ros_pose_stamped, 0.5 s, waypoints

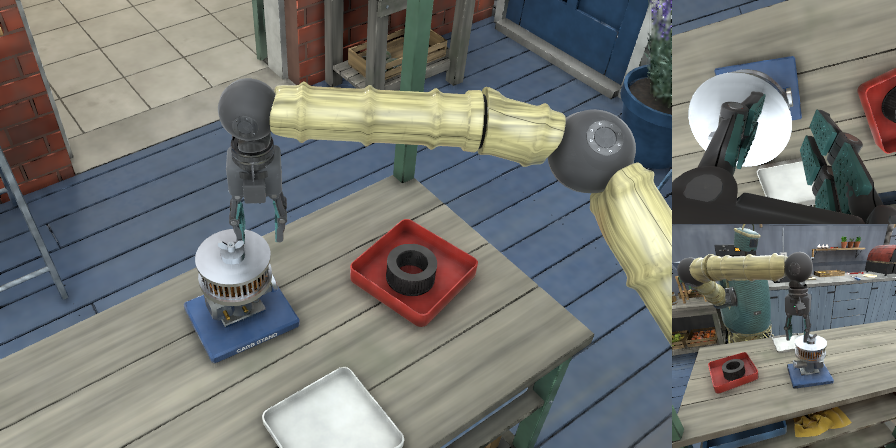R 901 -103 990, 1 1 -100, -71 -70 -1, 50. Base. Camera 277 428 1808, 46 -53 -71, -75 -66 0
pose: {position: {x: 0.9013, y: -0.1027, z: 0.9897}, orientation: {x: -0.923, y: 0.385, z: -0.001, w: 0.005}}
gripper: {position: 0.0498}
base: {forward: 0.0000, left: 0.0000, turn_left: 0.000}

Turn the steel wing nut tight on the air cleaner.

pose: {position: {x: 0.8628, y: -0.0478, z: 0.9904}, orientation: {x: -0.923, y: 0.384, z: 0.001, w: 0.004}}
gripper: {position: 0.0497}
base: {forward: 0.0002, left: 0.0000, turn_left: 0.000}
